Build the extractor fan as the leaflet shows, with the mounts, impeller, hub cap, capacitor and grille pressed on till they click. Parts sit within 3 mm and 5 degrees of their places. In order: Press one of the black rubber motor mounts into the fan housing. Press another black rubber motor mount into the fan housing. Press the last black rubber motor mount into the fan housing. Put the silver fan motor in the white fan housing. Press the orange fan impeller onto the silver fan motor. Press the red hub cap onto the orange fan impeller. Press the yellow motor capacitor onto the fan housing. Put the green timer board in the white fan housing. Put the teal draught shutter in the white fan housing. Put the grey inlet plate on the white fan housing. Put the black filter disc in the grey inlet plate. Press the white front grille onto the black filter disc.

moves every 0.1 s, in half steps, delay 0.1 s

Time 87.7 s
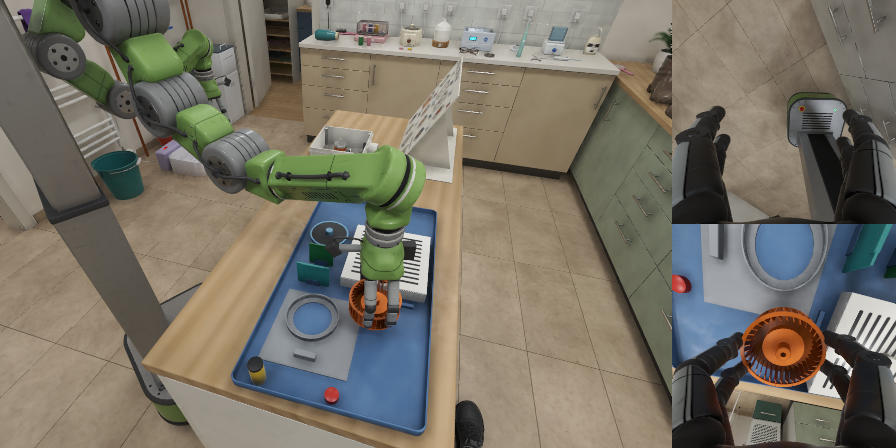C540 R522625352500600499496501600083t519450647i518548647m482547647r482451647e456578390 L389629553501600502567501425126t518574647i518426647m482426647r482574647e346589493

R488470611503474502500
R488470611503474502500
R488470611502474501500
R487472613502474501500
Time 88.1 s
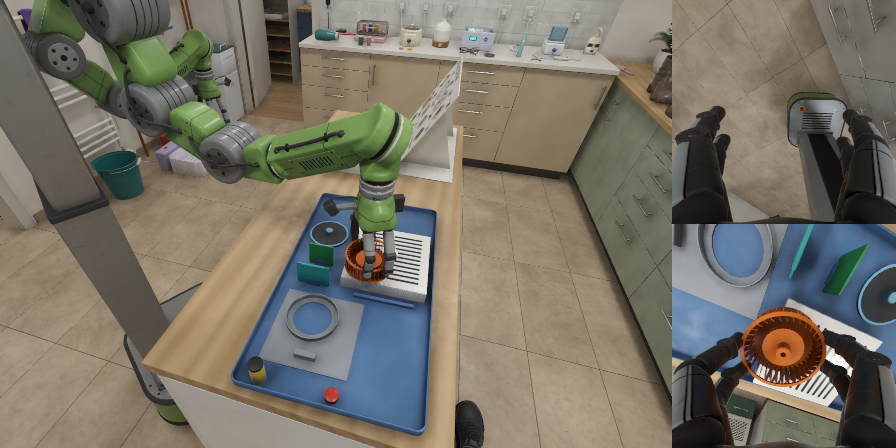C540 R520619375500600500477500597083t519450647i518548647m482547647r482451647e451580401 L389629553501600502567501425126t518574647i518426647m482426647r482574647e346589493

R487472613502474501500
R487470613502474501500
R486470615502476501500
R487472613502476501500
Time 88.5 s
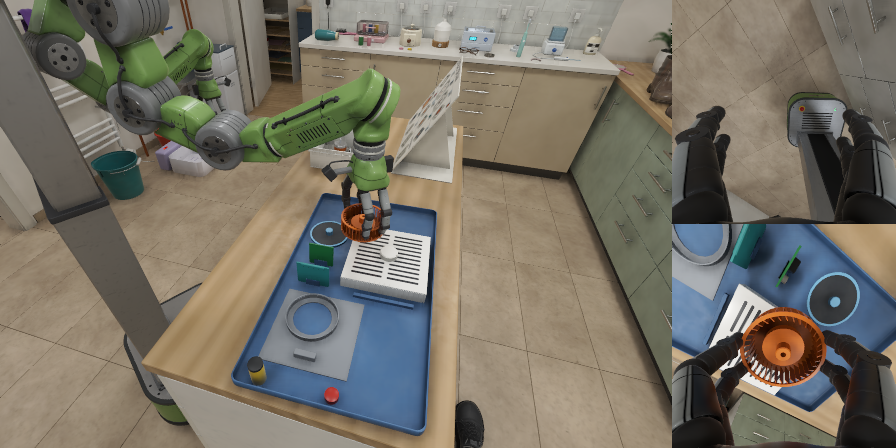C540 R518613401500600499459501591083t519450647i518548647m482547647r482451647e445577413 L389629553501600502567501425126t518574647i518426647m482426647r482574647e346589493

R486476612502474501500
R486480612502474501500
R486484612502474501500
R486488612502474501500
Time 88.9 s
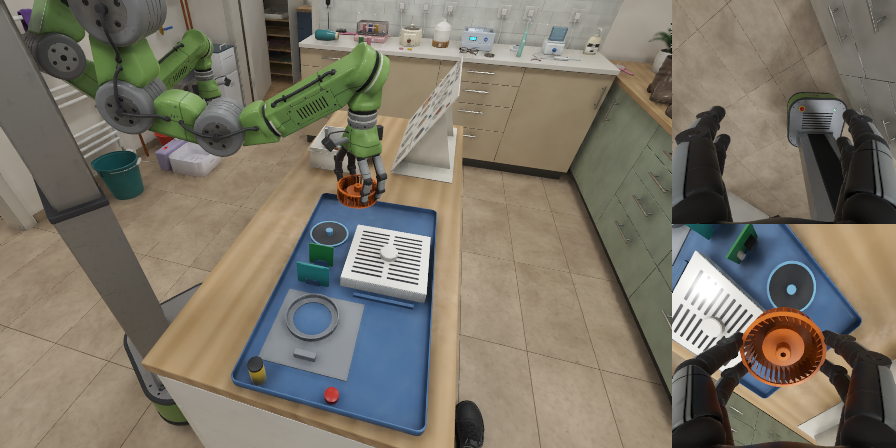C540 R516609424500600499443501582083t519450647i518548647m482547647r482451647e442574420 L389629553501600502567501425126t518574647i518426647m482426647r482574647e346589493

R486494612502474501500
R486498612502476501500
R486500612503476499500
R485504613503474499500
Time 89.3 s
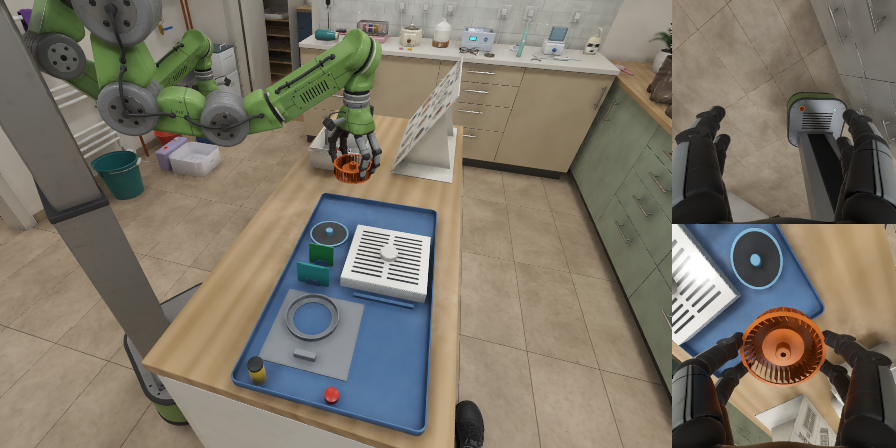C540 R513609448499600499429500571082t519450647i518548647m482547647r482451647e442573427 L389629553501600502567501425126t518574647i518426647m482426647r482574647e346589493

R485504613503474499500
R486504612502474501500
R487502610502476501500
R487502613503476499500
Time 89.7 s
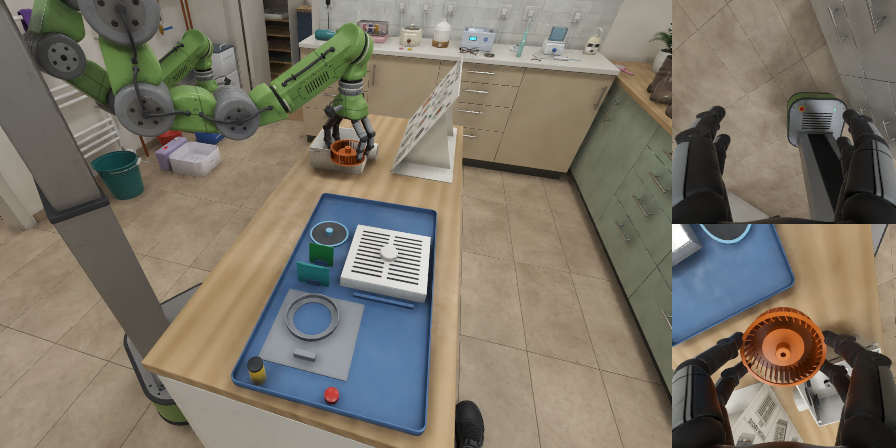C540 R511610469499600499419500558082t519450647i518548647m482547647r482451647e444574434 L389629553501600502567500425126t518574647i518426647m482426647r482574647e346589493

R487502613503476499500
R487504613501474498500
R485504613501474498500
R485504613503474499500i501464494m501464493r501537493
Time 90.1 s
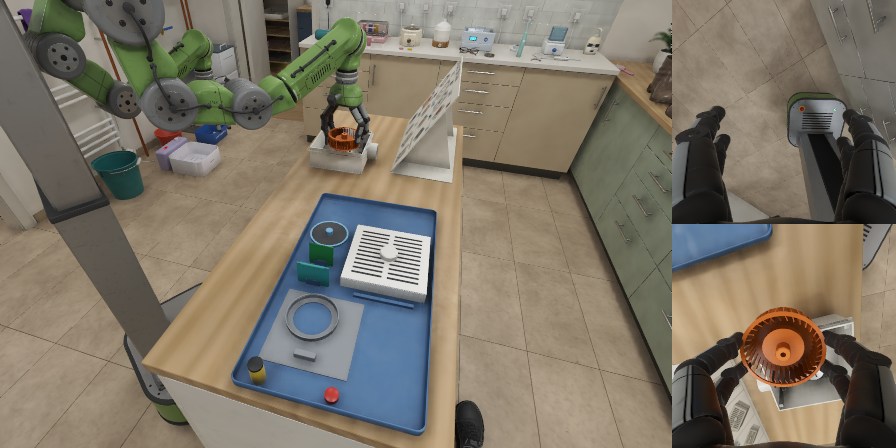C540 R508611495499600498409500541082t519450647i518548647m482547647r482451647e450573449 L389629554501600502567501425126t518574647i518426647m482426647r482574647e346589493

R487506610503476499500i501464494m501464493r501537493
R488522601503478499500i501464494m501464493r501537494
R489540588504482498500i501464494m501464493r501537494
R493552555504490498500i501464494m501464493r501537494
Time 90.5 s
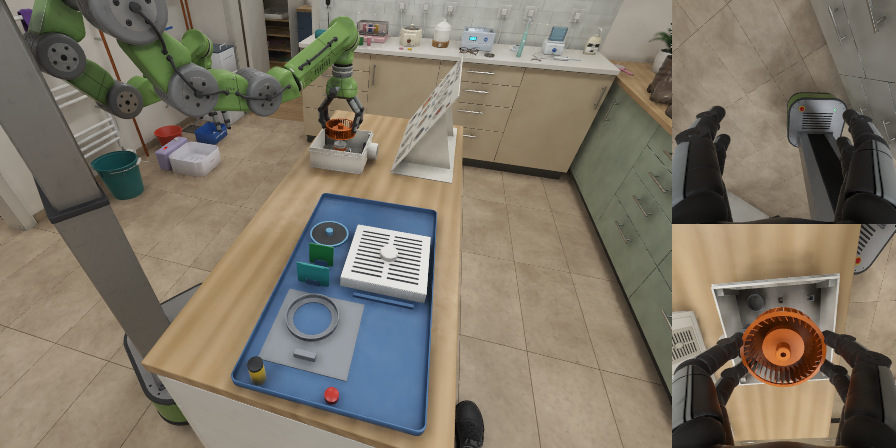C540 R505615515498600498404499527082t519450647i518548647m482547647r482451647e452571459 L389629554501600502567500425126t518574647i518426647m482426647r482574647e346589493

R497552524i501464494m501464493r501537494
R500536504i501464494m501464493r501537494
Ri502464494m501464493r501537494
Ri502464494m502464493r502537494
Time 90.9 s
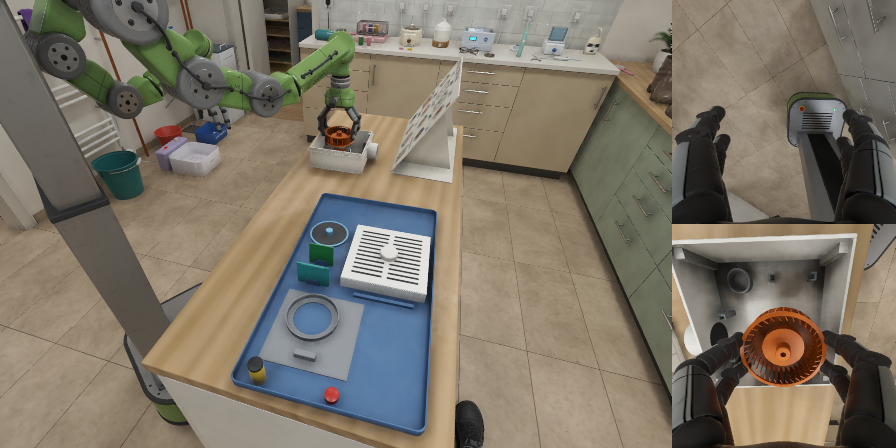C540 R505624521499600499403500524082t519450647i518548647m482547647r482451647e452574463 L389629554501600502567500425126t518574647i518426647m482426647r482574647e346589493

Ri502464494m502464493r502537494
R499498497i502464494m502464493r502537494
Ri502464494m502464493r502537494
R500498496i502464494m502464493r502537494
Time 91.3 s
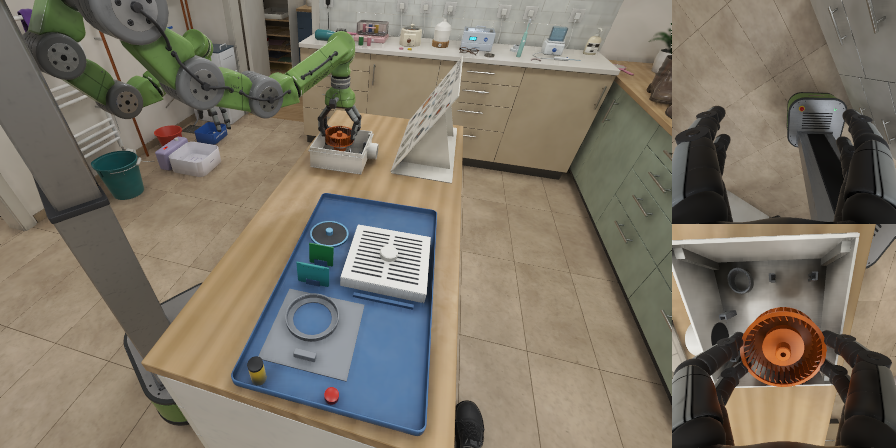C540 R505624521500600500403500524082t519450647i518548647m482547647r482451647e452574463 L389629554501600502567500425126t518574647i518426647m482426647r482574647e346589493

R502498494i502464494m502464493r502537494
Ri502464494m502464493r502537494
Ri502464494m502464493r502537494
Ri502464494m502464493r502537494
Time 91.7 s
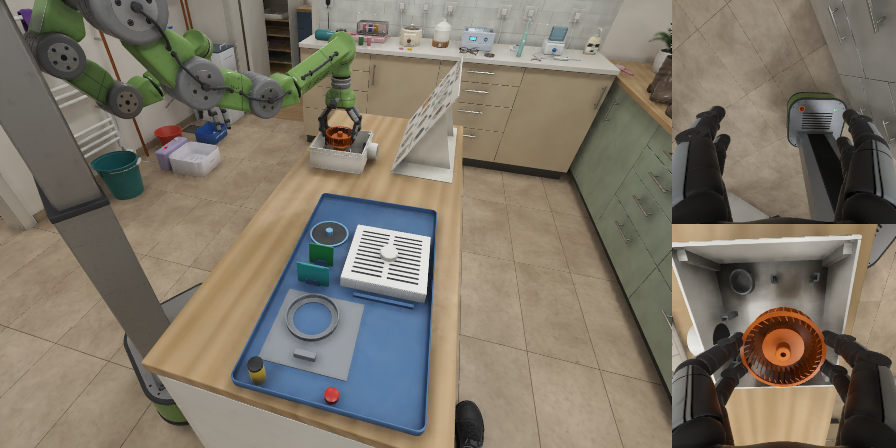C540 R505624520500600500403500525082t519450647i518548647m482547647r482451647e452574463 L389629554501600502567500425126t518574647i518426647m482426647r482574647e346589493

Ri502464494m502464493r502537494
R501500498i502464494m502464493r502537494
R501504498i502464494m502464493r502537494
R501506498i502464494m502464493r502537494
R501502498i502464494m502464493r502537494
Ri502464494m502464493r502537494
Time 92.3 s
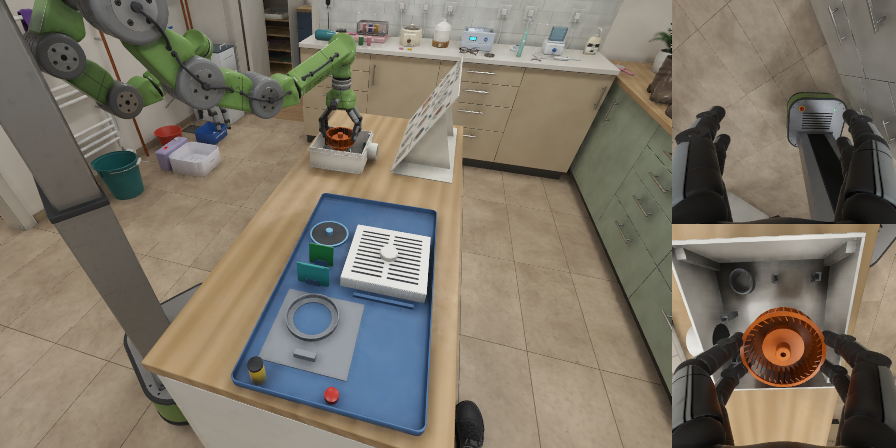C540 R505625520500600500403500524082t519450647i518548647m482547647r482451647e452574463 L389629554501600502567500425126t518574647i518426647m482426647r482574647e346589493

Ri502464494m502464493r502537494
Ri502464494m502464493r502537494
R497502498i502464494m502464493r502537494
R497510498i502464494m502464493r502537494
R497518498i502464494m502464493r502537494
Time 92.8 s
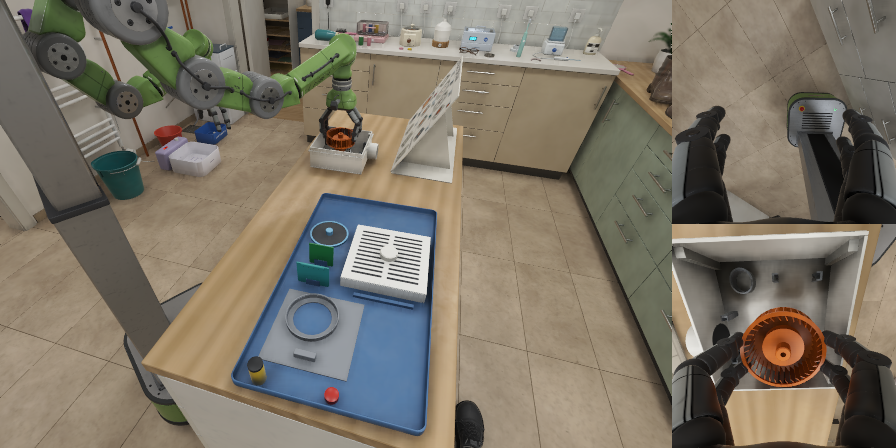C540 R505626520499600500403500524082t519450647i518548647m482547647r482451647e452574463 L389629554501600502567500425126t518574647i518426647m482426647r482574647e346589493

R499520497i502464494m502464493r502537494
R499520497i502464494m502464493r502537494
R499516497i503464494m502464493r503536494
R498512496i503464494m503464493r503537494
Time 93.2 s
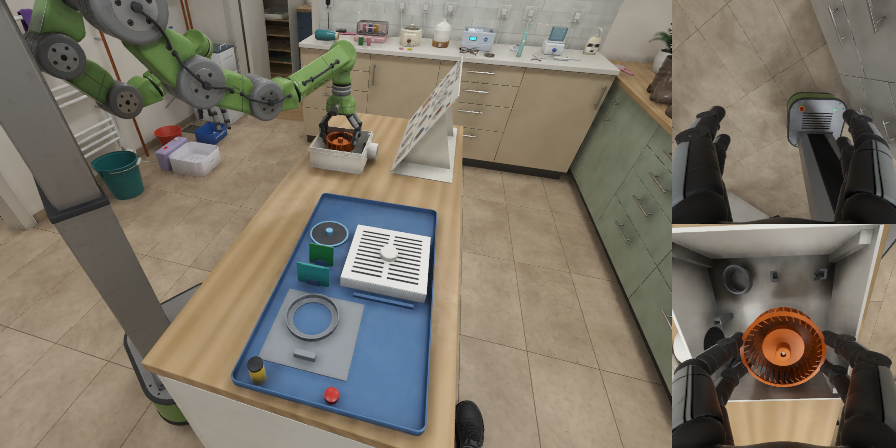C540 R506629520500600500403500525082t519450647i518548647m482547647r482451647e452575463 L389629554501600502567500425126t518574647i518426647m482426647r482574647e346589493

Ri503464494m503464493r503537494
R499506494i503464494m503464493r503536494
R499502494i503465494m503464493r503536494
R498500496i503464494m503464493r503536494
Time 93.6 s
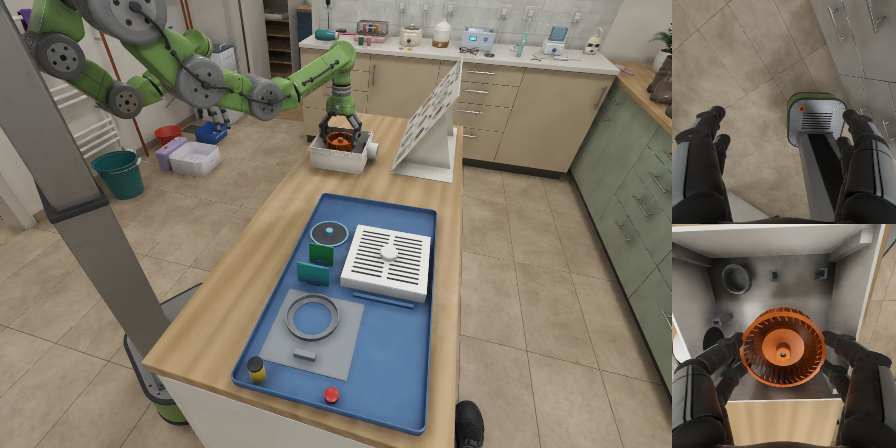C540 R506629520500600500403500525082t519450647i518548647m482547646r482451647e452575462 L388629554501600502567500425126t518574647i518426647m482426647r482574647e346589493

R498498496i503464494m503464493r503537494
Ri503464494m503464493r503537494
Ri503464494m503464493r503537494
Ri503464494m503464493r503537494
Rt499512500i502482499m502481499r502519499
Rt500501500i500500501m500500501r500500501
Rt500499500i500501500m500501500r500499500
Rt500499500i500501500m500501500r500499500
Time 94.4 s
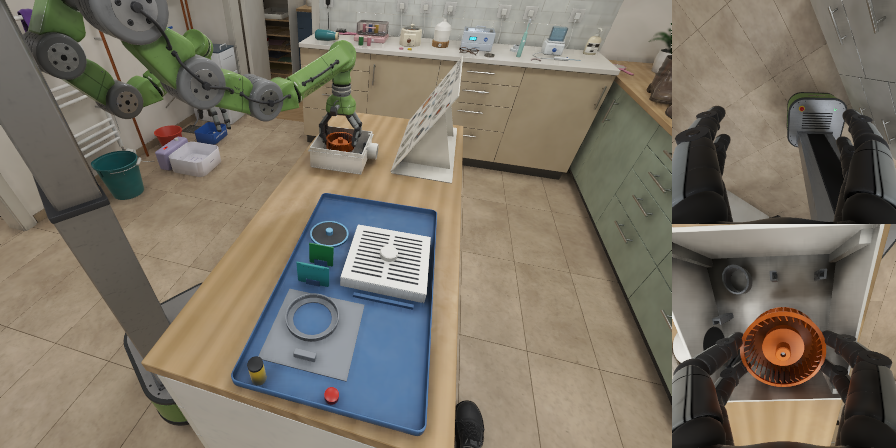C540 R505629520500600500403500525087t519448647i518551647m482550647r482448647e452576462 L389629554501600502567500425126t518574647i518426647m482426647r482574647e346589493

R499500497t500498500i500501500m500501500r500499500
Rt500498500i500502500m500502500r500498500
Rt500496500i500505500m500506500r500495500
Rt500498500m500506500
Rm500503500r500498500
Rt499500500
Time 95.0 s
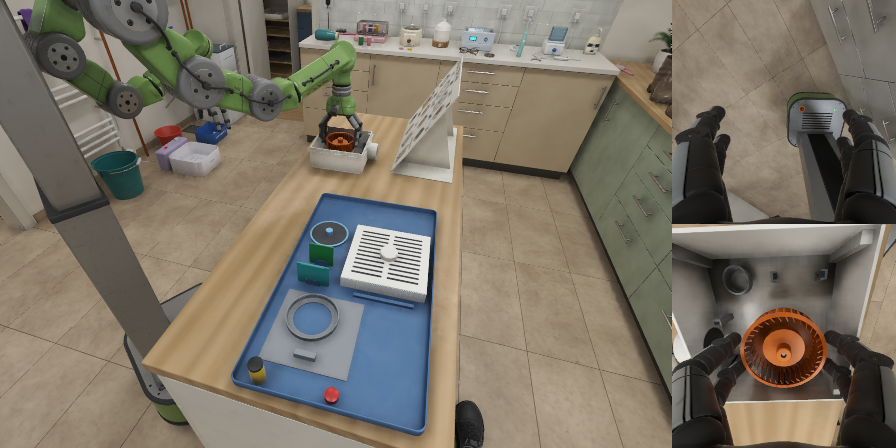C540 R506629520500600500403500525093t519444647i518554647m482554647r482445647e452576462 L389629554501600502567500425126t518574647i518426647m482426647r482574647e346589493

R497490498i500502499
R497476498m500501499
R498462499
R500458500i500499500
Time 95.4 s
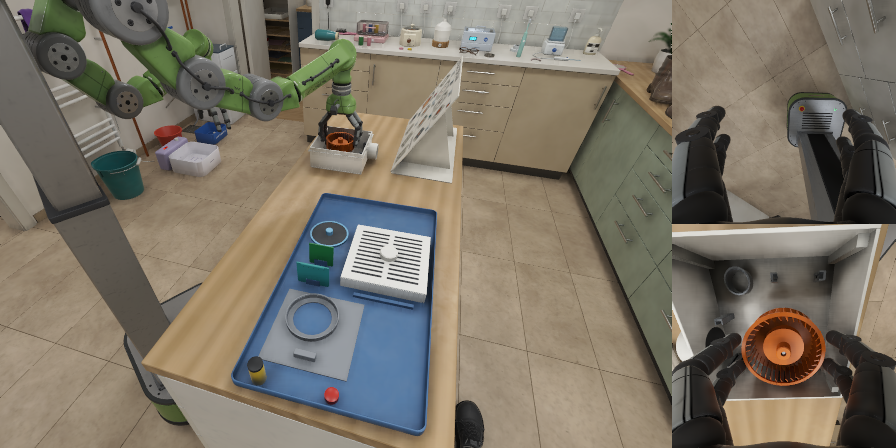C540 R505626520500600500403500525095t518445647i518556646m482555647r482444647e452575463 L389629554501600502567500425126t518574647i518426647m482426647r482574647e346589493

R500466500i500499500
hold
R499494497
Rm500499501
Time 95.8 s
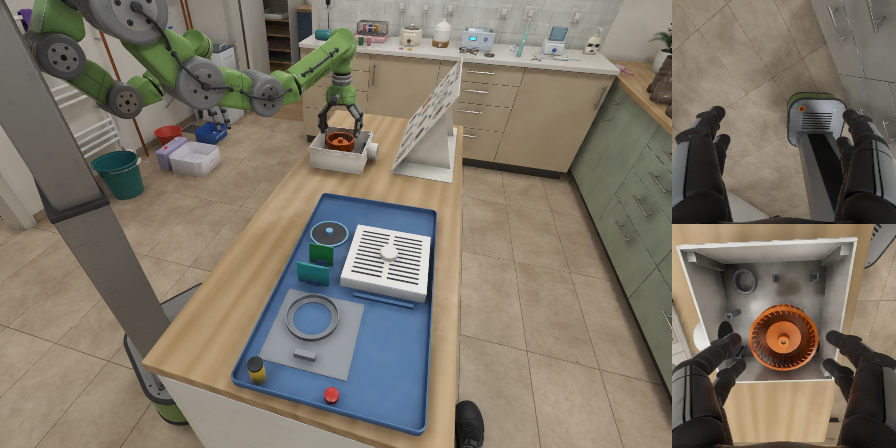C540 R506621520500600500403500525095t518445647i518555646m482556646r482444647e453573463 L389629554501600502567500425126t518574647i518426647m482426647r482574647e346589493

hold
R498494485t500505499i500494500m500493500r500504499
R498486463t500511500i500488500m500488500r500510500
R501484432503500499500t500511500i500487500m500489500r500511500
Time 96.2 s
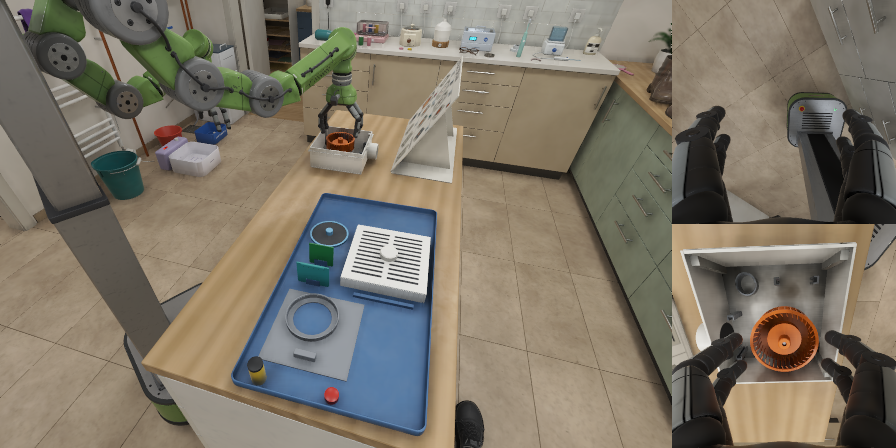C540 R506620517500600500403500524084t518450646i518550646m482549647r482449647e452574461 L389629554501600501567500425126t518574647i518426647m482426647r482574647e346589493

R502486404t500508500i500487500m500488500r500512500
R502492385503500499500t500504500i500488500m500488500r500512500
R503492381t500504500i500488500m500488500r500512500
R501494380502498501500t500505500i500488500m500488500r500512500
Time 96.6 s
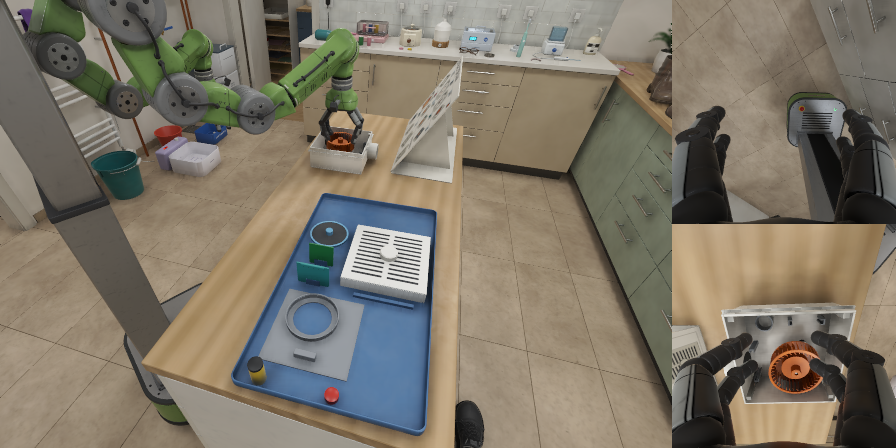C540 R506618496501600503403500524060t518458647i518535646m482535647r482463647e447580447 L388629553501600501567500425126t518574647i518426647m482426647r482574647e346589493

R502494382502498501500t500509500i500490500m500489500r500512500
R502496382t500512500i500495500m500495500r500505500
R502496382500500500500t500512500i500497500m500496500r500505500
R500494381503500499500t500502499i500495499m500494499r500506499
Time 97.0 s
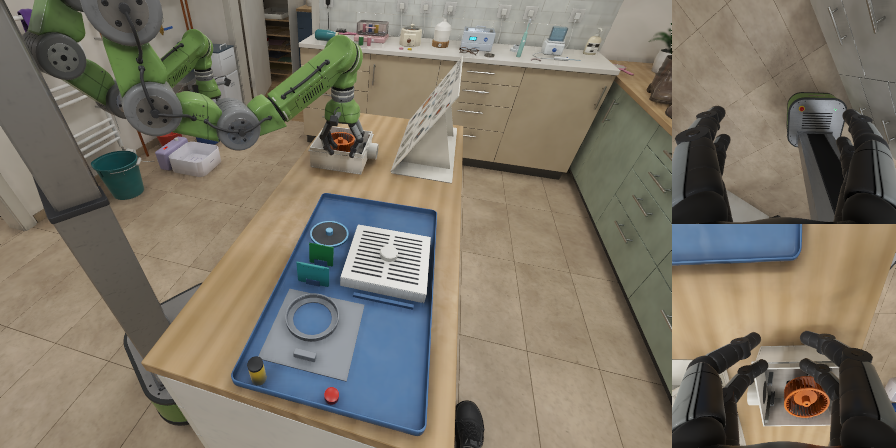C540 R506617473501600505403500523039t518471647i518526646m482526647r482473647e441582434 L389629554501600501567500425126t518574647i518426647m482426647r482574647e346589493

R498494380t500508497i500484495m500483495r500518495
R498494380500500500500t500501500i500499500m500499500r500501500
R500496381500500500500t500508499i500493498m500493498r500507498
R502498382502500501500t500500501i500508502m500509502r500492502
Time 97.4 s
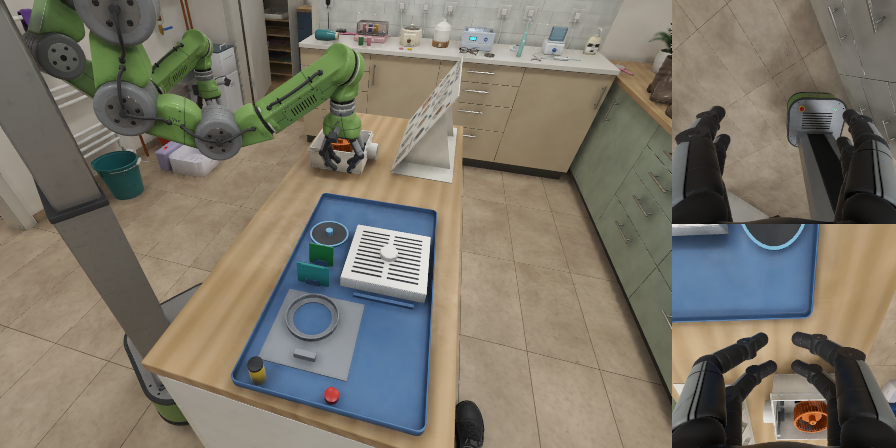C540 R506615448502600507403500523027t518476646i518518645m482518645r482481645e435582424 L389629553501600502567500425126t518574647i518426647m482426647r482574647e346589493

R502500382502500501500t500500501i500506502
R500500381503500499500m500507502
R497502382
R497506382501500498500
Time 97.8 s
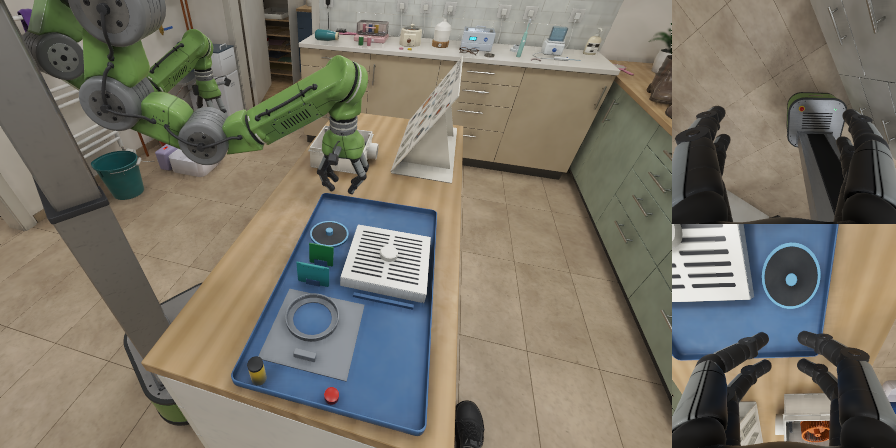C540 R507615425502599510403500523032t518476646i518524647m482524647r482476646e432580418 L389629553501600502567500425126t518574647i518426647m482426647r482574647e346589493

R496512384
R496514384501500498500
R495514385503498499500
R495516385
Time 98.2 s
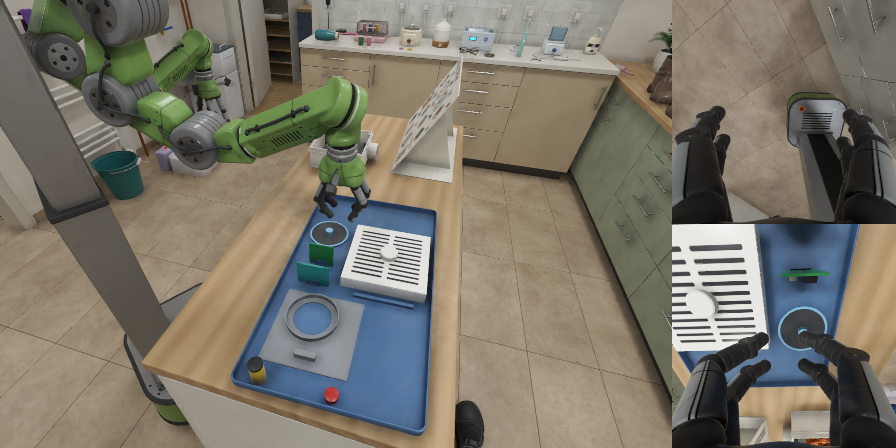C540 R506618404503599512403500523032t518476646i518524647m482524647r482476646e432580413 L389629553501600502567500425126t518574647i518426647m482426647r482574647e346589493

R496516384501500498500
R495516385501500498500
R495516385501500498500
R494518387501500498500
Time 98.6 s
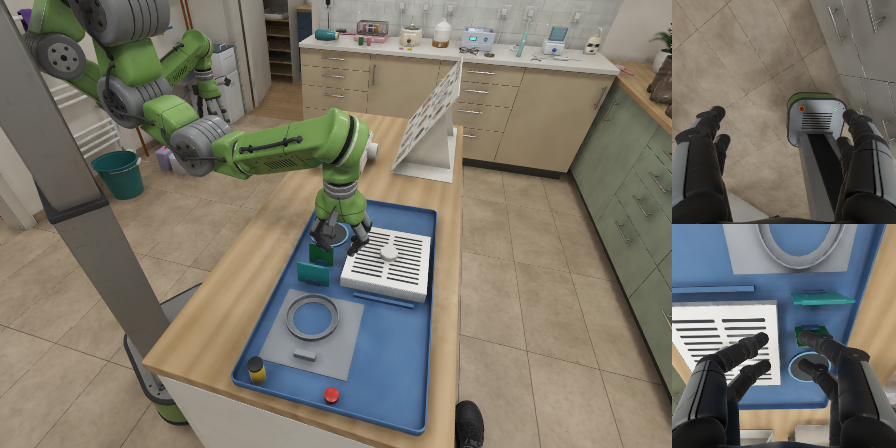C540 R505622378503599515403500522033t518476646i518524647m482524647r482476646e437579403 L389629553501600502567500425126t518574647i518426647m482426647r482574647e346589493

R492518386501500498500
R492516383501500498500
R492516383501500498500
R493516384501500498500
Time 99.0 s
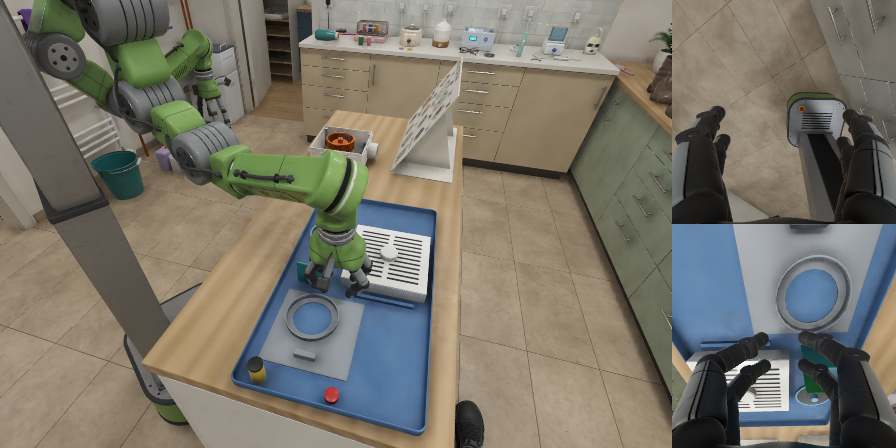C540 R504626354503598517402499522033t518476647i518524647m482524647r482476646e443576390 L389629553501600502567500425126t518574647i518426647m482426647r482574647e346589493

R494516387501500498500e526456429 Le500502500
R494516387501500498500
R494516387
R495514397499500497500
